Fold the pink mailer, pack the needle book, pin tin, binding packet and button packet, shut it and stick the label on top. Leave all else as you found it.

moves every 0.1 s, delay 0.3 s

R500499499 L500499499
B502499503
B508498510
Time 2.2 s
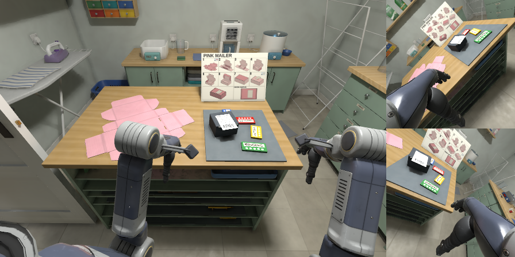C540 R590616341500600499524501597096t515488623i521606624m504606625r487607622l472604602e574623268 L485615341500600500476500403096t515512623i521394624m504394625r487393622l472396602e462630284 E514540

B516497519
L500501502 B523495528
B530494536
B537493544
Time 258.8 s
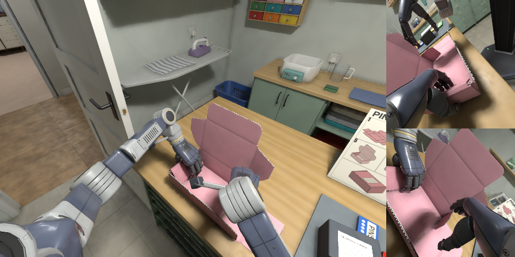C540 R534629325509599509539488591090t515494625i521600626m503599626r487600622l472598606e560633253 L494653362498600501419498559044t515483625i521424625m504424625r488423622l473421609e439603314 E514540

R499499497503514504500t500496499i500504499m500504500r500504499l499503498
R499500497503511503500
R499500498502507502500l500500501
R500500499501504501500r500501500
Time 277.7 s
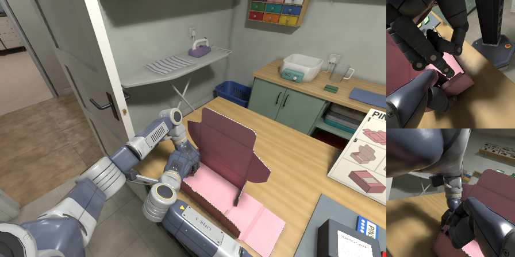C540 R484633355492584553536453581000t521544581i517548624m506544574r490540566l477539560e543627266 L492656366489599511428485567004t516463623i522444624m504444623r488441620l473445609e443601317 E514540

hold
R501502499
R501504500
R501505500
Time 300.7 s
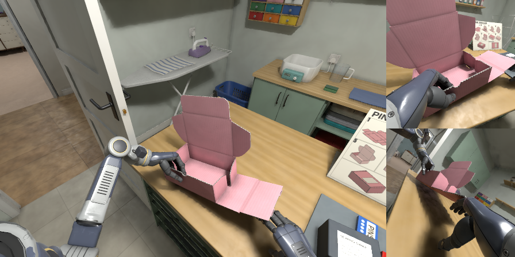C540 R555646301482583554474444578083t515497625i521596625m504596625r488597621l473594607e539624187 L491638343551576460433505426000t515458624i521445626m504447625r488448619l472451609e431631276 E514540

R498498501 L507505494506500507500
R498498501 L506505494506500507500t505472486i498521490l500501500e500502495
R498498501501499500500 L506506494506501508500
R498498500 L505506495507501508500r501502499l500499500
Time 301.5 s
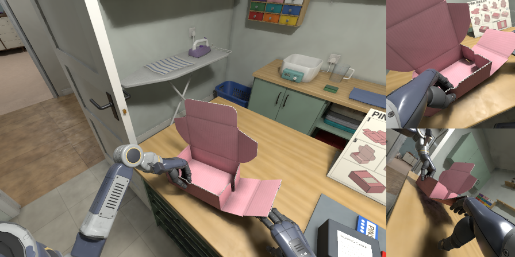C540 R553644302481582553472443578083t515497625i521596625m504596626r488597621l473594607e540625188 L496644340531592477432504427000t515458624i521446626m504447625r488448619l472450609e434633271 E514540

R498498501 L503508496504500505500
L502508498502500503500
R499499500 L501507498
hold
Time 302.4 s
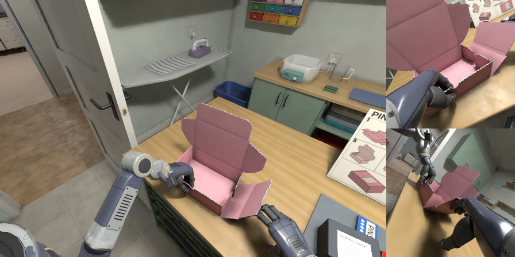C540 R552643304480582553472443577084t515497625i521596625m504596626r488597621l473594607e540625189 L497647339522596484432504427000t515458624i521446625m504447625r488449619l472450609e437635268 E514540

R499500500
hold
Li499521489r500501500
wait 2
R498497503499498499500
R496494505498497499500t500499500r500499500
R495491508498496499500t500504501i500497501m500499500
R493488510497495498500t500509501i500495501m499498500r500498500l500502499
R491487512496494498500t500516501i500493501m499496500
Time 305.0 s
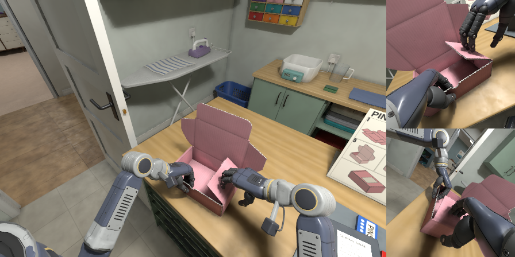C540 R532634328479596519430472565057t515510624i521580625m504585625r488585621l474584611e557637243 L497647339522596484432504427000t515458624i520446625m504447625r488448619l472450609e437635268 E514540

Ri500505500
hold
Ri500499500m500501501
R500501500t500501500i500499500m500500501r500499500
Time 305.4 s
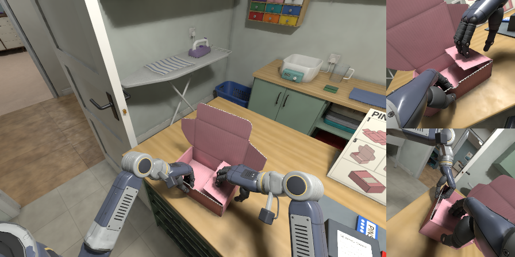C540 R530635330480597516425475562058t515511624i522585625m504582625r488584621l473583611e558636246 L497647339522596484432504427000t516458624i520446625m505447625r488449619l472450609e437635268 E514540

R499503501499499499500i500497500l499502498
R499505503498498497500t500502500i500495500m500498500r500497500l499504498
R498507505497497496500t500505500i500497500m500499500l499499499
R497510506496496495500t501513499i500494500m500497500r499495500l500496499
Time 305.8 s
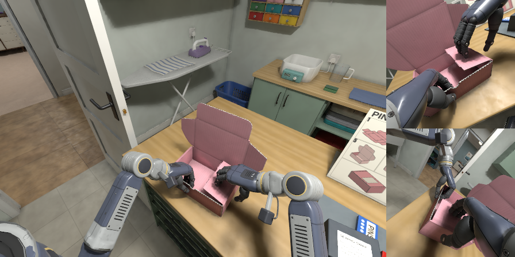C540 R530635330480597516425475562057t515511624i521585625m504582625r488584621l473583611e558636246 L497647339522596484432504427000t516458624i520446625m505447625r488449619l472450609e437635268 E514540

R498511506495497493500t501524496i499489499m500494499
R499511506495498492500t502525495i499486499m500492499r500494500l500494500
R499512504495499494500t501521495i499489499m500492499r500494500l500494500
R499513504496499495500t501522494i500491498m500494499
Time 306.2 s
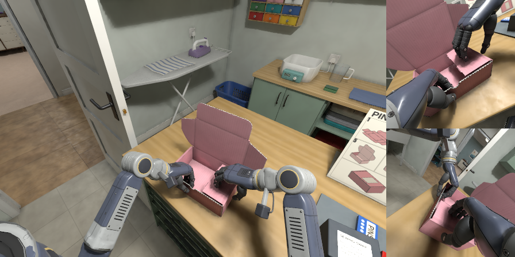C540 R529639332486599510421483559045t516519624i521579625m504579625r487580621l473582609e558634252 L497647339522596484432504427000t516458624i520446625m505447625r488449619l472450609e437635268 E514540

R499514504497499496500t501525492i500491498m500495499
R500514503498500497500t501526491 L501507499499501500500
R500512501499500498500i500494499
R499510502499500498500t502525492i500492498m500494499r500494500l500494500 L501506498
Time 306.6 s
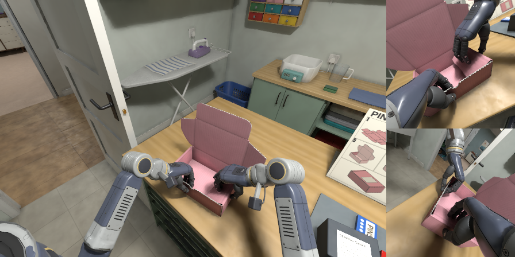C540 R530643334496600503419495558028t516527623i521569624m504571624r487574622l473575609e558633256 L496647340522596485432504427000t515458624i520446625m505447625r488449619l472450609e436635269 E514540

Rt502520495i500493499m500495500
Rt501515496i500496499m500497500
Rt501508499i500500501m500501501 Lt504471485i499521489
Rt501504499i500504501m500503501
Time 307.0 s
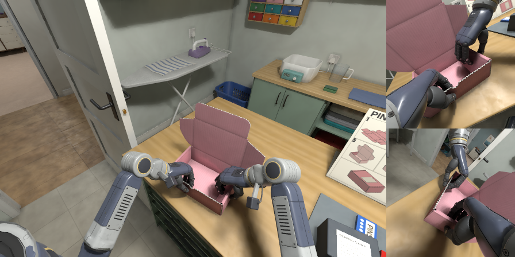C540 R531647334500600500419500558017t516533621i521564623m504566623r487570622l473572609e558633256 L496647340522596485432504427000t516459624i520446625m505448625r488449619l472450609e436635269 E514540

R497504500t501500501i500506502m500504502
R500503499500500500500t501499500i500505501m500503501 Li497519491
R503502498499500499500t501503499i500501500m500501500
R504504498t502511497i500496499m500497499r500498500 Li497518492
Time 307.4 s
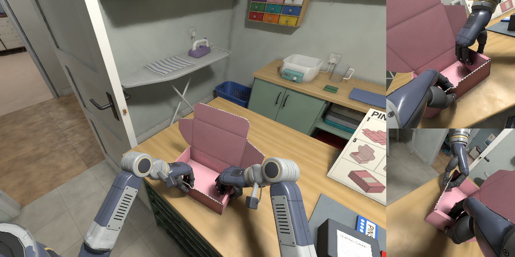C540 R531647334500600500419500558022t515530623i521566624m504567624r487567621l473569609e558633255 L496647340522596485432504427000t517459624i522446625m505448625r488450619l472450609e436635268 E514540

R503506499t502519494i500491498m500494498r500497499 Lt501471486i495517492
R502507499t503526490i499487496m500492497r501495499 Li497519491
R502507500t503525490r501495499 Lt502473486i502524487
R503510500t503527489i499485496m500490497l500497500
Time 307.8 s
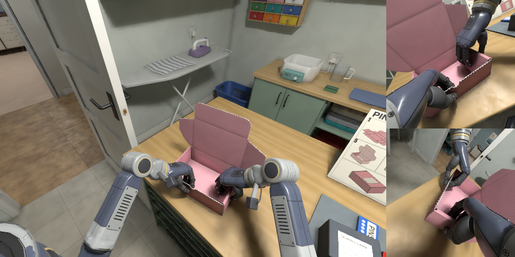C540 R532648334501600499419501558020t517532622i521566624m504567624r487567621l473569609e559633255 L497648339522596484432504427000t517458624i517446625m505447625r488450619l472450609e437635268 E514540

R503512500 Lt501473486i501523488
Rt502527488m500492498 Li499521489
Rt502528488m500492498
hold
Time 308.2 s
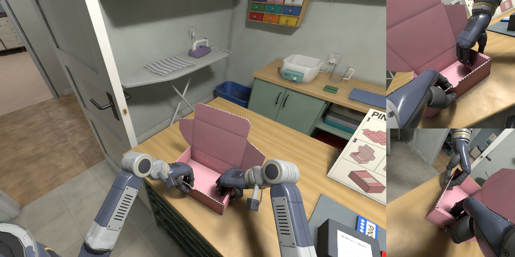C540 R533649334500600501418500557018t517533622i521565624m504567624r488566621l473567609e559633255 L497648340522596485432504427000t518458623i521446625m505447625r488449619l472450609e437635268 E514540

R503512500
hold
hold
Lt499473487i498521490
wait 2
R503509500499501500500
R503507500500501501500 Lt498473487i497520491
R502504500
R502502500500501501500
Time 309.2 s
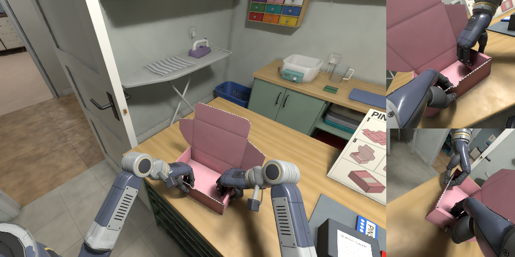C540 R533649334499600501418499557018t517533622i521566624m504567624r488566621l473566609e559633254 L497648340522596485432504427000t518458624i522446625m505447625r488449619l472450609e437635268 E514540

R501500500501501502500 Li496518491r500502499
R501499500502501503500
R501497500503501504500 Li497520490
R501496500503501505500 Li502524487
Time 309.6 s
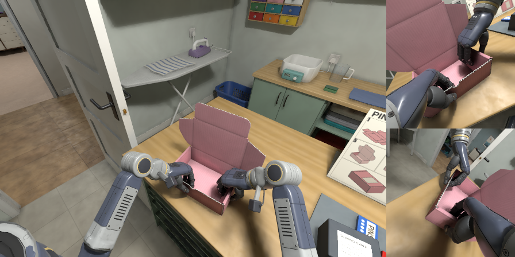C540 R533648334497600502418497558017t517534622i521565624m504566624r488566622l473566609e559634253 L496648339522596484432504427000t518458624i522446625m505448625r488450619l472450609e437635268 E514540

R501496500
Rr500495498 Lt499472486i499521490m500506497
Rt503528488i500484495m500489497l500497500 Li498519491
Rl500496500
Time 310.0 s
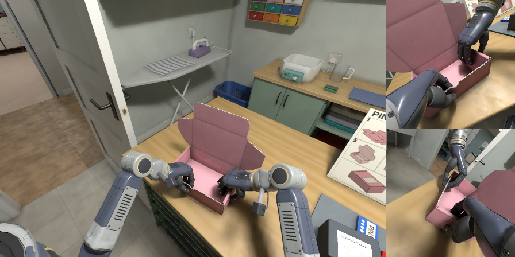C540 R533648333492600504419491558015t516535622i520564624m504566624r488566622l473566609e559634251 L496648339522596484432504427000t517459624i522446625m505448625r488450618l472450609e437635267 E514540

R499498500501500500500t504528487r500496499 Lt498472486i499520490
R499498500t504528487 Li499521489
Rl500498500
Rt504530486i499487495m501492497r500498500
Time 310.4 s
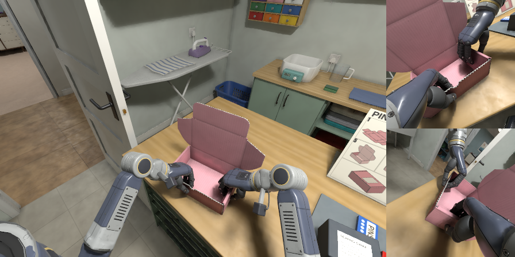C540 R533648333492600505419491558011t516536622i521561624m504562624r488564621l472563609e559634251 L496648339522596484432504427000t517458624i520446625m504448625r488450618l472450609e437635267 E514540

Rl500498500 Li498519491
Rr500498500
Rt504529486i500488496m500493498r500498500l500498500
Rl501497499 Lt498472486i500522489
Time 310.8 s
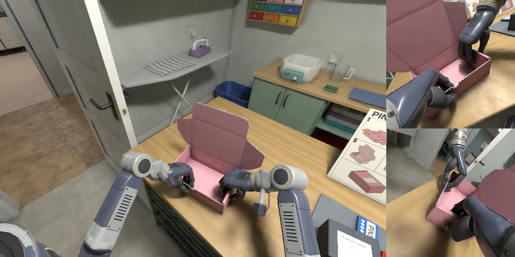C540 R533648333493600505419491558005t516539622i520558623m504559623r488562621l472562609e559634251 L496648339522596484432504427000t517459624i521446625m504448625r488450618l472450609e437635267 E514540

R499499499r500497499
R500500498m500493497
R500500498l500498500 Li499521490
Ri499487495
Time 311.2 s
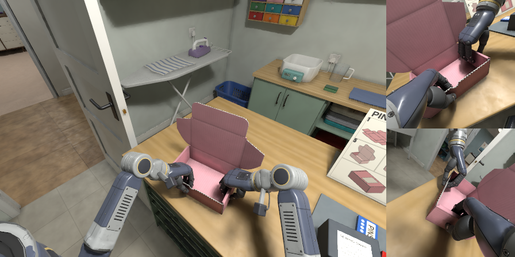C540 R533648333492600505419491558004t516539622i521558624m504559624r487561621l472562609e559634251 L496648339522596484432504427000t516458624i520446625m504448625r488450618l472450609e437635267 E514540

hold
hold
Rm501492497l501496499
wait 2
L501503498t498483493i499512495m500503499
L500500499t500497499i500502499m500501500r500501500
R500500499500500500500 L500498499t500501500i500499500m500499500r500499500l500499500
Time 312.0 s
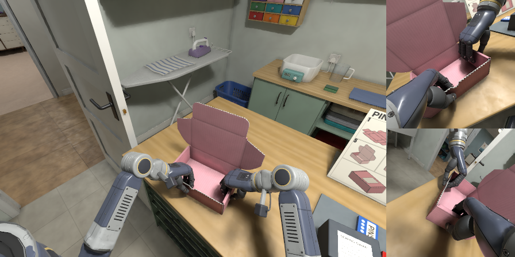C540 R534648333492600505419491557004t516540622i520558624m505559624r487561621l472562609e559635250 L496648339522596484432504427000t516458624i521446625m504448625r488450618l472450609e437635267 E514540

R500501499500499500500 L500496499t500502500i500498500m500498500r500497500l500497500
R500501499500499499500 L500495499t499503500i500497500m500496500r500496500l500496500
R500501499500498499500 L500493499t500499500i500501500m500500499r500499500l500499500
R500501500 L500484499t500506500i500495500m500493500r500493501l498492500
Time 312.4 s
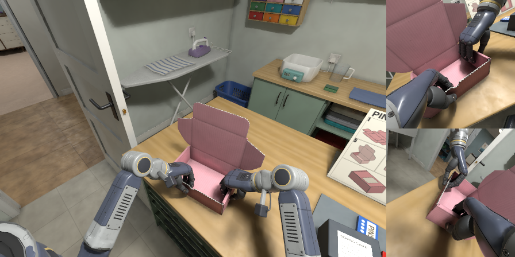C540 R533648332492600504418491556004t516540622i520558624m505559625r487561621l472561609e559634250 L496647339522596483431503427001t517461624i521443626m504446625r488449619l472449609e436634268 E514540

R500502500500498500500 L500475498t499504500i500497500m500496500r500494501l498491500
L503473496503500497500t499513500i500488499m500488500r500486502l500485501
L506478492505500494500t499504500i500498500m500497500r500495502l500494501
L509485488507500491500t499506500i500496500m500495500r500494501l501494500
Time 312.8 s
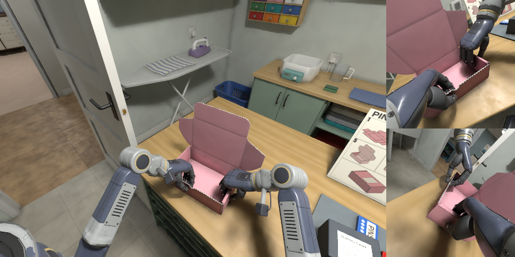C540 R533648333493600504416492554003t517540622i520559624m505559624r487560620l472560609e559634252 L496640339522596484431503427010t516465624i521440626m504440625r488443619l471442609e434633272 E514540

L512490487509500489500t499500500i500502500m500501500r500500501l501499500
L515493485510500489500r500499500
L516494484510501489500t500498500m499500500r500501500l501501500
L517497483510501488500t501494499i500503500m500501500
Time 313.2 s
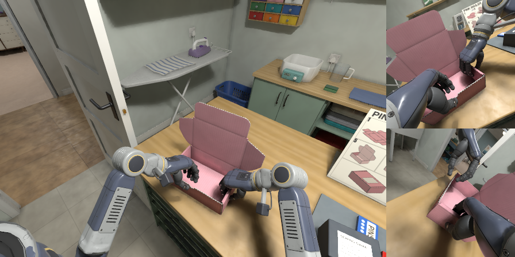C540 R533648333493600504416491553003t517540622i520559624m505559624r487560620l472560609e559634252 L501633335534594494433520429021t515471624i521435626m504435625r488435621l472433609e439636264 E514540

Rt504527486i501485494m500491496l500499500 L519501483510500488500t500498500i500502500m500502500r500501500l500502500
L519502484509500489500t500496499i500502499
L518502485509500490500t500501501i500501500r500501500e542487460
L514502488507500492500e533487469
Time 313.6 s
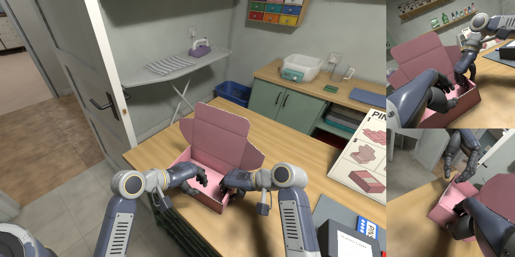C540 R533648333492600504416491553003t517540622i520559624m505559624r487560620l472560609e559634252 L509631328550586508438542434015t515467624i521437625m504436625r488436621l473434609e457637244 E514540

L510501491505500494500
L505501495503501497500t500501500
hold
hold
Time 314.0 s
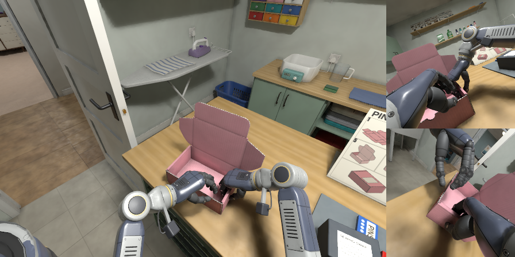C540 R533648333492600504416491553003t518540622i522559625m504559624r487560620l472560609e559634252 L516631324561578517444557439015t515468625i521438625m504438625r488437621l472435609e471632229 E514540

hold
Li500499500
Lt515494500i501487502m500495502r500499501
Lt538478491i502459498m499471506r499487504l498496500
Lt549460476i504438486m500440498r497463502l495484500
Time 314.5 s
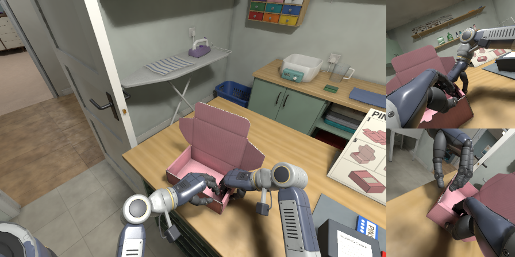C540 R533648333492600504416491553003t518540622i522559625m504559624r487560620l472560609e559634252 L516632324561577517444558440016t515469625i521438625m504438625r488437621l472435609e471632229 E514540

Lt536447461i504438474m500428485r495433486l489459490
Lt505445455i503460477m501445478r496435475l489452480
Lt494465469m501467477r498457475
Lt490483486i500493494m501490492r500489492l498485489
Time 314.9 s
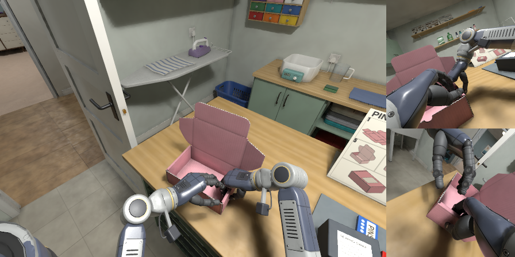C540 R533648333492600504416491553003t518540622i522559625m504559624r487560620l472560609e559634252 L516632324561577517444557440035t560442611i524388620m503395630r486412625l469425610e471632229 E514540

Lt494499501i497508507m500504503r500501500l499495495
Lt496513510i491537524m499545520r501523515l500506504
Lt489527514i491570527m500589502r504571512l506541514
Rt502527486r501499500l501499500 Lt479540509i495577515m502592465r506594477l515573494
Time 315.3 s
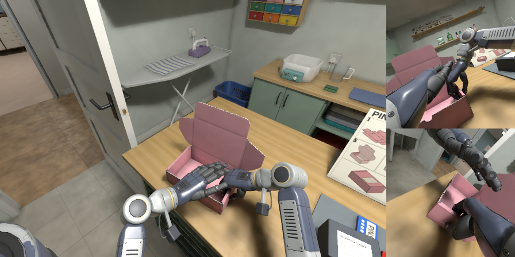C540 R533648333492600504416491553003t518540622i522559625m504559624r487560620l472560609e559634252 L516632324561577517444557440026t560398575i526361602m504353609r483361604l460382590e471632229 E514540

Lt468545497i499553503m503558453r506573451l516569467
Lt476531494i501528496r503531454l506540459
Lt484518494m501503490l505510475
Lt493506497i500506498m500501494r500501493l504500493
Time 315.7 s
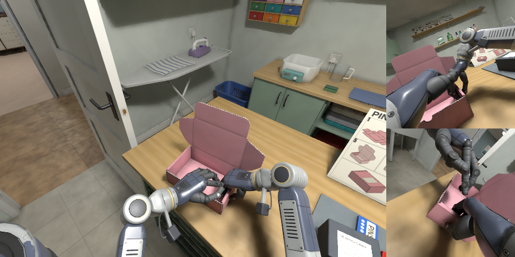C540 R533648333492600504416491553003t518540622i522559625m504559624r488560620l473560609e559634252 L516632324561577517444557440000t543429588i517434629m505449599r488447603l473440598e471632229 E514540

L501500499m500500495r500499496l501499496
L509502500t498502499r500499497
L517504501
L520506502
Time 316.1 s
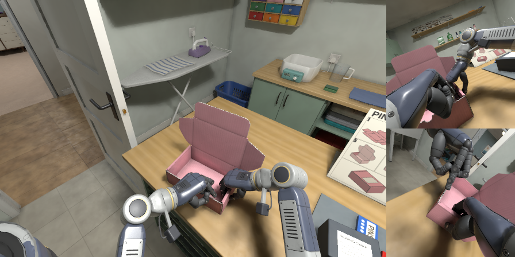C540 R533648333492600504416491553003t518540622i522559625m504559624r488560621l473560609e559634252 L516632324561577517444557440000t522455581i517451625m506457577r490461568l477462563e471632229 E514540

L518507502
L511505501
Li500498501
hold
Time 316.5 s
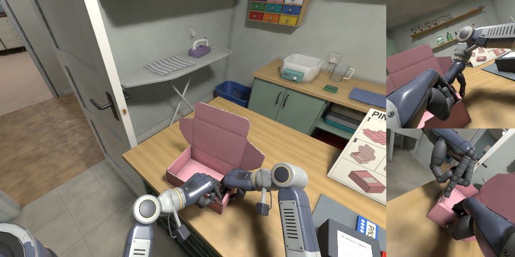C540 R533648333492600504416491553003t518540622i522559625m504559624r488560621l473560609e559634252 L524634324561577517444557440000t521456580i518454624m506456574r490460566l477461560e469633230 E514540

L499499499
hold
hold
Ri498484493m500491495
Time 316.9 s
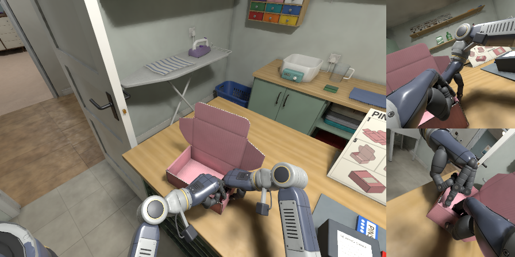C540 R533648333492600504416491553003t518540622i522559625m504559624r488560621l473560609e559634252 L525635325561577517444557440000t521456580i518452625m506456574r490460566l477461560e469633230 E514540

L499499500
hold
hold
L499500499
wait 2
L500502499
L500504499
